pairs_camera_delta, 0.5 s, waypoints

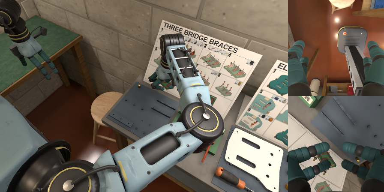R 87 -38 769, -2 60 80, -96 20 -17, 18, tips 19 -17 109, 19 17 109, -19 17 109, -19 -18 109. L -404 -113 696, -3 59 81, 86 43 -29, 112, tips 19 66 131, 19 -66 131, -19 -66 131, -19 66 131. Base. Camera 1553, 2 -59 -81

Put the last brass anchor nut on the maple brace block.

R: position x=-99 y=-31 z=+62 rotation rx=+1.7 ry=-32.0 rz=-43.8 grip=+1 thumb thumb_x=+0 thumb_y=+0 thumb_z=+0 index index_x=+0 index_y=+0 index_z=+0 middle middle_x=+0 middle_y=+0 middle_z=+0 ring ring_x=+0 ring_y=+0 ring_z=+0 | L: position x=+0 y=+0 z=+0 rotation rx=+0.0 ry=+0.1 rz=+0.0 | base forward=+0 left=+0 turn_left=+0.0
